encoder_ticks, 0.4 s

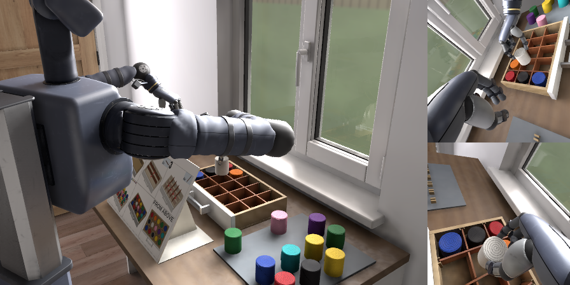R joints 74 35 -90 86 64 -42 46, 629 -80 144, -7 25 -97, 95 30 1, 30, tips 15 15 124, 15 76 125, 7 45 63, -10 42 56, -22 41 51. L joints 77 35 -70 64 106 -67 -50, 654 159 243, 3 -9 -100, -31 95 -9, 16, tips 15 -31 125, 24 -62 125, 7 -63 125, -10 -40 66, -21 -39 60. Torso joints 717. Camera -529 -745 753, 79 48 -38, 51 -86 -2
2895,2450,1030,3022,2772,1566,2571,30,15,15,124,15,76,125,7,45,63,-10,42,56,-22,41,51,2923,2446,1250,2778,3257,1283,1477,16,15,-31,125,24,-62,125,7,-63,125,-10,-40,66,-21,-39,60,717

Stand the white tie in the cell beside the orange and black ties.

2840,2424,1024,2970,2730,1617,2569,15,15,28,122,16,64,123,7,45,62,-11,43,56,-21,40,52,2922,2447,1251,2778,3257,1283,1476,16,15,-32,125,24,-62,125,7,-64,125,-10,-40,66,-21,-39,60,717
